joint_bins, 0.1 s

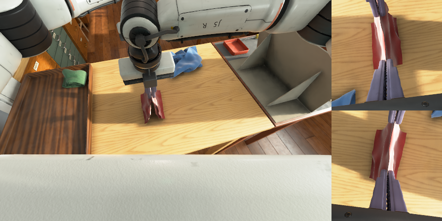R joints 99 7 -95 100 -93 83 80, 413 52 150, 19 4 -98, 23 -97 0, 3. L joints 95 6 -102 41 -63 100 -132, 531 80 150, -34 -7 -94, -23 97 0, 3. Torso joints 358. Base. Head 0 60. Camera 137 0 510, 50 0 -87, 0 -100 0

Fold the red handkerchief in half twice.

130 130 131 129 131 129 118 0 131 131 130 131 130 128 135 0 128 128 128 128 128 128
